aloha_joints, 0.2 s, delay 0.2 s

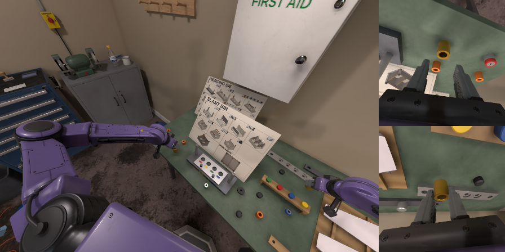R joints 126 72 28 106 -98 -44 56, 539 -411 70, 47 -2 -88, 4 100 0, 27. L joints 102 74 55 122 -107 -56 63, 493 282 72, 46 -10 -88, 21 98 0, 48. Torso joints 783. Base. Head 23 46. Camera 124 31 680, 64 27 -72, 39 -92 0
[1.784, 1.296, 0.958, 2.136, -1.876, -0.970, 1.107, 0.51, 2.195, 1.252, 0.483, 1.854, -1.706, -0.767, 0.986, 0.28, 0.783, 0.000, 0.000, 0.000, 0.398, 0.804]

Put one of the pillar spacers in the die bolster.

[1.783, 1.297, 0.957, 2.137, -1.876, -0.969, 1.106, 0.51, 2.212, 1.250, 0.482, 1.892, -1.724, -0.795, 1.037, 0.00, 0.783, 0.000, 0.000, 0.000, 0.398, 0.804]
